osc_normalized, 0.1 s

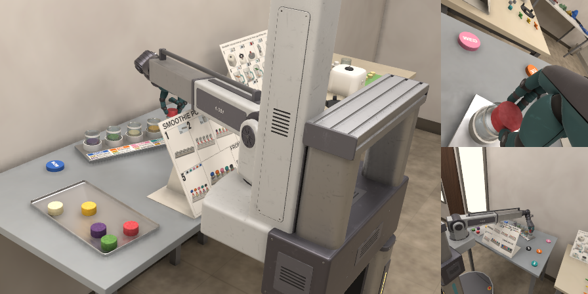R 723 -396 103, 0 0 -100, -47 -88 0, 35, tips 13 22 122, 24 73 123, 6 69 123, -8 28 64, -17 31 56. Base. Camera -549 1120 914, 51 -74 -44, -80 -59 6

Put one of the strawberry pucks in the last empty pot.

[0.000, 0.000, 0.000, 0.000, 0.000, 0.000, 0.57, 0.000, 0.000, 0.000, 0.000, 0.000, 0.000, 0.000, 0.000, 0.000, 0.000, 0.000, 0.000, 0.000, 0.000, 0.000, 0.000, 0.000, 0.000]
